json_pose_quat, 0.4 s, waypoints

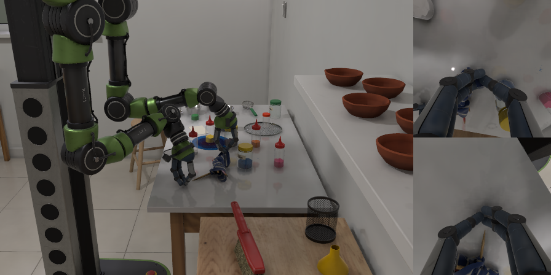R 325 3 19, 0 0 -100, -80 60 0, 0, tips 0 -5 144, 12 6 146, -12 6 146. L 464 212 55, 0 -9 -100, 97 25 -2, 0, tips 0 4 142, 12 -3 144, -12 -6 145. Base. Camera 507 -1347 728, -7 93 -37, 100 7 -1
{"right": {"position": [0.325, 0.003, 0.019], "rotation": [0.003, -0.449, 0.894, 0.000], "gripper": 0.000, "thumb": [0.000, -0.005, 0.144], "index": [0.012, 0.006, 0.146], "middle": [-0.012, 0.006, 0.146]}, "left": {"position": [0.464, 0.212, 0.055], "rotation": [0.029, 0.611, 0.790, -0.035], "gripper": 0.000, "thumb": [0.000, 0.004, 0.142], "index": [0.012, -0.003, 0.144], "middle": [-0.012, -0.006, 0.145]}, "base": [0.000, 0.000, 0.000]}

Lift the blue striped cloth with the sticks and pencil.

{"right": {"position": [0.336, 0.016, 0.027], "rotation": [-0.002, -0.430, 0.903, -0.001], "gripper": 0.009, "thumb": [0.000, -0.013, 0.145], "index": [0.012, 0.012, 0.147], "middle": [-0.012, 0.013, 0.147]}, "left": {"position": [0.463, 0.212, 0.055], "thumb": [0.000, -0.001, 0.140], "index": [0.012, 0.000, 0.143], "middle": [-0.012, 0.001, 0.142]}}
